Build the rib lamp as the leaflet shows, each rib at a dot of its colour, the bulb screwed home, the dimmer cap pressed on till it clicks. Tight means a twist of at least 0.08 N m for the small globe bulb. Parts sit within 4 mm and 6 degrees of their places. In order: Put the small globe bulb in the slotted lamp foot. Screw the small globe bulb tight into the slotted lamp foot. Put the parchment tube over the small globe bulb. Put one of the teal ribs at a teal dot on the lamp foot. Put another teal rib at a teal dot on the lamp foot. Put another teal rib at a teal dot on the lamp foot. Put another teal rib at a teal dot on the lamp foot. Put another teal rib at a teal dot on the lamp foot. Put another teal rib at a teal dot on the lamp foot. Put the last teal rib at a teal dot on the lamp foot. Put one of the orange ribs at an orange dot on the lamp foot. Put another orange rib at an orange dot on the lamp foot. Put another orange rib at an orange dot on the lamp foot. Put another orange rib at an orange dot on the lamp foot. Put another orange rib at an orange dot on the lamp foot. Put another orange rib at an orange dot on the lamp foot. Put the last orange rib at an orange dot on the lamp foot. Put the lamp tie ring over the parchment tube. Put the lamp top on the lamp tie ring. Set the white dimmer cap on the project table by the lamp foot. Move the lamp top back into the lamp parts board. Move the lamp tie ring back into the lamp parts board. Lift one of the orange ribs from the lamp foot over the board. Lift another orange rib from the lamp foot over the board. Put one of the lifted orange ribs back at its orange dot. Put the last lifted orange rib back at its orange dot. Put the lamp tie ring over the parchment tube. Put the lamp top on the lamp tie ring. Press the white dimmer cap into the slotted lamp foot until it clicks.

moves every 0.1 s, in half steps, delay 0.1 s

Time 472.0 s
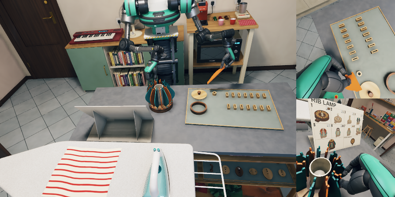C539 R484702541511597476414497449001t515535624i516559625m506544574r490540566l479539560e437667623 L604694548440578479420441510000t515459624i517446625m506455563r490457556l478458551e589673636

R497504492t500499500i500501500m500499500r499500500l501500500
R496502493t500502500i500498500m500500499l501500500
R498500493t500505499i501495499m500500498r500500498l500500498
R503500491t501509497i502492497m500500497l500500497
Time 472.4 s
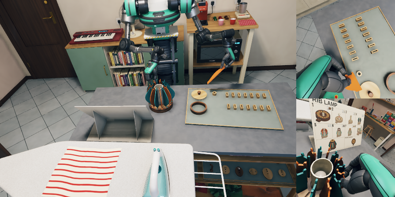C539 R484703540511597476414497449000t515539623i516556625m506544573r490540565l479539559e437667622 L604694548440578479420441510000t515459624i517446625m506455563r490457556l478458551e589673636

Rt500497501i500503501m500500502r500500501l500500501
Rt500501500i499500500m500500502r500500502
Rt500504499i500495499m500500499r500500499l500501500
R500500500t500509497i501491497l501500497
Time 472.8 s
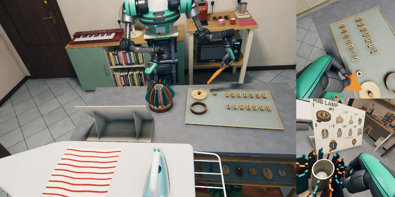C539 R484703539511596476414497449000t516539623i516556625m506544573r490540565l478539559e438667622 L604694548440578479420441510000t515459624i517446625m506455563r490457556l478458551e589673636

Rm500500497r500500497l501501497
Rt501508497i501492497m500500497r500500497l501501498
Rm500500497r500500497l500500498
Rm500500497l500500498
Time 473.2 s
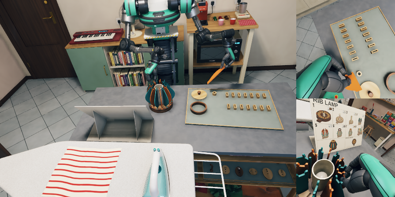C539 R484703539511596476414497449000t516540623i516555624m506544569r490540561l479540555e438667622 L604694548440578479420441510000t515459624i517446625m506455563r490457556l478458551e589673636

Rm500500497r500500497l500500498
Rm500500497l500501498
hold
Rm500500497r500501498l500501498
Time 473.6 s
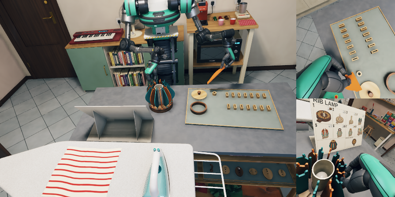C539 R484703539511596476414497449000t516540623i516554624m506544566r490540558l478541553e438667622 L604694548440578479420441510000t515459624i517446625m506455563r490457556l478458551e589673636

R500498500
R500492500
R500484500m500501499r499501499
R500478503
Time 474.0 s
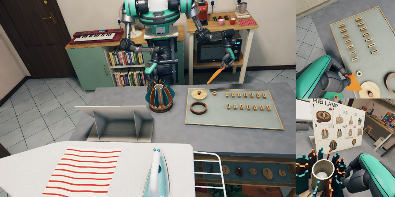C539 R484702539511596476414497449000t516540623i516554624m507544564r490541557l478541551e438666621 L604694548440578479420441510000t515459624i517446625m506455563r490457556l478458551e589673636

R499474504
R496472510r500502499
R492472517e483496500
R487474529
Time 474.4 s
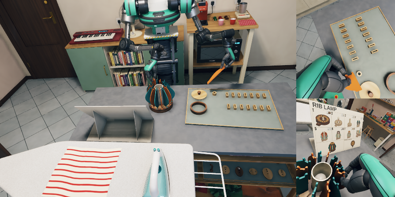C539 R484697540511596476414498449000t516540623i516554624m507545563r490543556l478541551e437666621 L604694548440578479420441510000t515459624i517446625m506455563r490457556l478458551e589673636

R480476536
R477478542 L499498501
R474478545
R474476547
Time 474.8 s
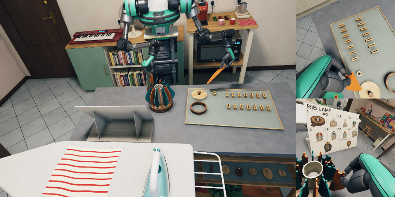C539 R480692548511596476414497449000t516540623i516554624m507545563r490543556l478541551e432666624 L604694548440578479420441510000t515459624i517446625m506455563r490457556l478458551e589673636

R473474549
R473474549
R473476546
R480484533e475494515
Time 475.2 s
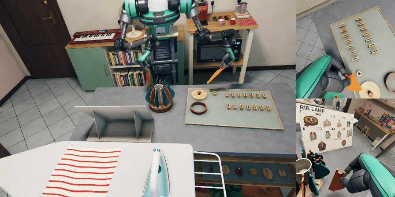C539 R473686559511596476414497449000t516540623i516554624m507545563r490543556l478541551e423667631 L604694548440578479420441510000t515459624i517446625m506455563r490457556l478458551e589673636

hold
R499498501
R501500499503500500500
hold
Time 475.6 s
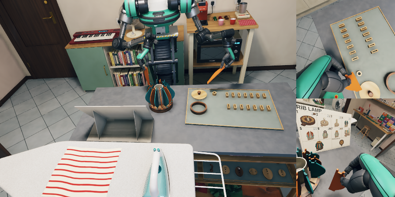C539 R472686560511597476414498449000t516540623i516555624m507545563r490543556l478541551e421667631 L604694548440578479420441510000t515459624i517446625m506455563r490457556l478458551e589673636

hold
hold
B495498502
B483494506
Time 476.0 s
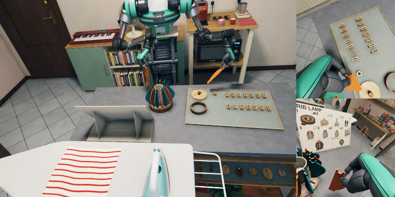C539 R472686561511597477414498449000t516540623i516554624m507545563r490543556l478541551e421667632 L604694548440578479420441510000t516459624i517446625m506455563r490457556l478458551e589673637

B467490511
B455486516
B447483518
R499494513497500500500 B445482519
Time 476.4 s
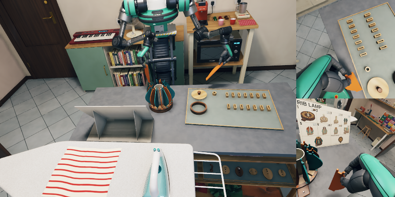C539 R472685577512597478416498446000t516540623i516554624m507545563r490543556l478541551e419667645 L605694569441578477420441506000t516459624i517446625m506455563r490457556l478458551e586673657

R499500501 B449483517
B458486514
B471491510
hold
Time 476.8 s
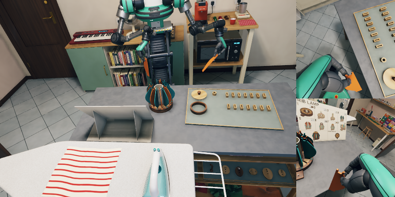C539 R470685594513596477418497442000t516540623i516554624m507545563r490543556l478541551e415667660 L603693592443578474419441503000t516459624i517446625m506455563r490457556l478458551e581673679

hold
hold
hold
hold
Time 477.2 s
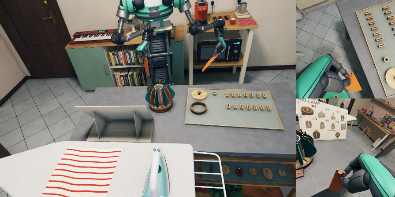C539 R471686593513597478418498442000t516540623i516554624m507545563r490543556l478541551e415667660 L604694591442578475419441503000t516459624i517446625m506455563r490457556l478458551e581673679

hold
hold
hold
hold
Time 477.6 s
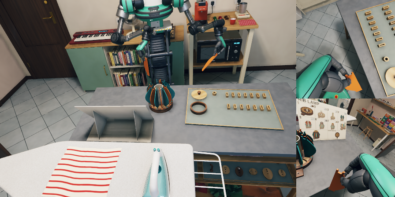C539 R471685594513597477418498442000t516540623i516554624m507545563r490543556l478541551e415667660 L604694593442578474419441503000t516459624i517446625m506455563r490457556l478458551e581673679

hold
hold
R503500508503506494500e530526526 L473498508
R503504514505514489500e575558563 L448498514501498499500
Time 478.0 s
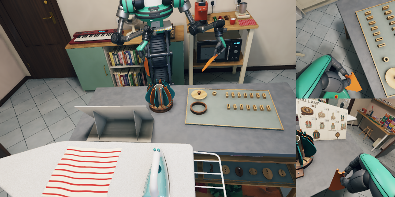C539 R471685594513597478418498442000t516540623i516555624m507545563r490543556l478541551e415667660 L604694592443578474419441503000t516459624i517446625m506455563r490457556l478458551e581673679

R502510518507520487500e591562575 L428498517500496497500
R498512520508520488500e582544564 L424498519503496497500
R499510518507520487500e569528552 L421498519
R499510518505520486500e563520546 L421498519501498499500
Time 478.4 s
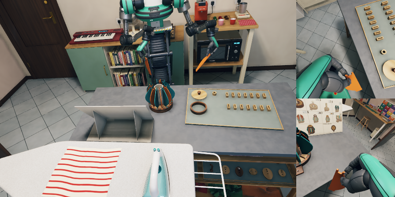C539 R471688598521596481411511455000t516540623i516554624m507545563r490543556l478541551e433678675 L587694596445579474418443500000t516459624i517446625m506455563r490457556l478458551e574677684

R499510518505522486500e556514540 L421498519501498499500
R499510518505522486500e549508536 L421498519503496497500e482508519
R500510517504520487500e542506531 L421498519e496504518
R502510518504520487500e538504530 L421500519501498499500e495504517
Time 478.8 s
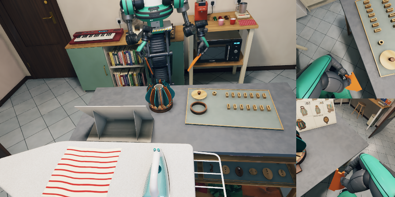C539 R471690601528594481407522469000t516540623i516554624m507545563r490543556l478541551e443680683 L571693600448581473417445497000t516459624i517446625m506455563r490457556l478458551e570679688

R501510520505520486500e532502527 L423500520501498499500e500502511
R501510520504520484500 L424498519501498499500e499500507
R501516520502522483500e511502527 L423498518503498500500e487502502
R501524523502524483500e496502527 L421498519503498500500e493502496
